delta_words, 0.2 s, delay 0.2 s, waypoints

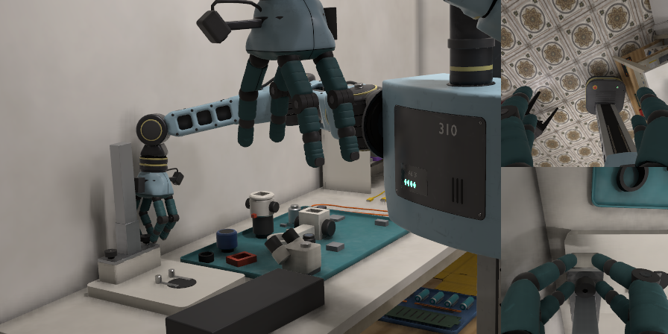R -232 481 1660, -8 99 -11, 82 1 -57, 15, tips 18 -16 131, 19 16 130, -19 21 131, -19 -20 131. L 35 137 771, 0 100 0, -47 0 88, 112, tips 19 66 131, 19 -66 131, -19 -66 131, -19 66 131. Base. Camera 567, -1 20 98, 100 5 0

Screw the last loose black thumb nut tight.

R right 9 near 12 cw 47 close 15t500522489i500467482m500463480r500536481 L right 1 up 1 tipaway 0 B500500500
